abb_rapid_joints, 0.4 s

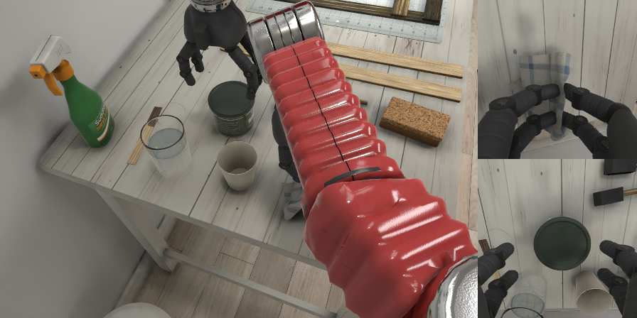R joints 104 11 -108 29 -72 88 16, 728 -217 123, 0 0 -100, -100 0 0, 97, tips 18 -57 147, 18 56 147, -18 57 147, -18 -57 147. L joints 100 -10 -102 51 -67 91 -124, 524 -110 78, -26 2 -96, -96 5 26, 0, tips 19 9 144, 18 -5 142, -18 -7 143, -18 7 144. Torso joints 331. Camera 495 198 561, 27 -50 -82, -93 -37 -8
T_ROB_R: MoveAbsJ [103.9,10.8,-108.3,28.7,-72.1,87.6,16.3], vmax, fine, tool0;
T_ROB_R: g_MoveTo 97.0;
T_ROB_R: Set_thumb [18.4,-56.8,147.1];
T_ROB_R: Set_index [18.4,56.2,147.0];
T_ROB_R: Set_middle [-18.4,57.0,147.0];
T_ROB_R: Set_ring [-18.4,-56.9,147.0];
T_ROB_L: MoveAbsJ [100.4,-10.1,-102.3,50.9,-67.0,90.7,-123.7], vmax, fine, tool0;
T_ROB_L: g_MoveTo 0.0;
T_ROB_L: Set_thumb [18.7,9.4,144.3];
T_ROB_L: Set_index [18.4,-4.7,142.4];
T_ROB_L: Set_middle [-18.4,-6.7,143.4];
T_ROB_L: Set_ring [-18.4,7.2,143.9];
Set_torso [331.4];

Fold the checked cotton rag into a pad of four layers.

T_ROB_R: MoveAbsJ [103.8,10.9,-108.4,28.7,-72.1,87.5,16.3], vmax, fine, tool0;
T_ROB_R: g_MoveTo 97.5;
T_ROB_R: Set_thumb [18.4,-57.0,147.1];
T_ROB_R: Set_index [18.4,56.6,147.0];
T_ROB_R: Set_middle [-18.4,57.4,147.0];
T_ROB_R: Set_ring [-18.4,-57.3,146.9];
T_ROB_L: MoveAbsJ [108.5,-3.1,-105.7,76.2,-75.8,76.9,-106.8], vmax, fine, tool0;
T_ROB_L: Set_thumb [18.5,-18.0,126.8];
T_ROB_L: Set_index [18.4,29.6,117.1];
T_ROB_L: Set_middle [-18.4,28.9,116.9];
T_ROB_L: Set_ring [-18.4,-30.0,115.7];
